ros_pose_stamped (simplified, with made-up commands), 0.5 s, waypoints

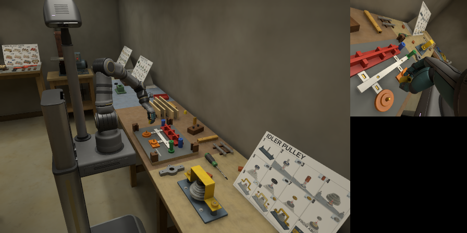R 337 125 134, 0 0 -100, 19 -98 0, 17, tips 13 23 104, 18 52 105, 3 54 105. Base. Camera -80 -1103 765, 39 82 -42, 91 -42 2
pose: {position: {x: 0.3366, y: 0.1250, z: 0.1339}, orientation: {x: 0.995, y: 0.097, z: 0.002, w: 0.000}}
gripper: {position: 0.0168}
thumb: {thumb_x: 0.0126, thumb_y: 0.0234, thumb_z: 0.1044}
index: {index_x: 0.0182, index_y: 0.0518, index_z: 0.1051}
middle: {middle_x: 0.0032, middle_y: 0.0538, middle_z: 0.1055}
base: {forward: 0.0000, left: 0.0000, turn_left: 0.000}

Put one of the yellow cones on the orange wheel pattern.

pose: {position: {x: 0.3181, y: 0.1493, z: 0.0895}, orientation: {x: 0.996, y: 0.085, z: 0.000, w: -0.003}}
gripper: {position: 0.0023}
thumb: {thumb_x: 0.0136, thumb_y: 0.0274, thumb_z: 0.1034}
index: {index_x: 0.0173, index_y: 0.0490, index_z: 0.1046}
middle: {middle_x: 0.0039, middle_y: 0.0514, middle_z: 0.1048}
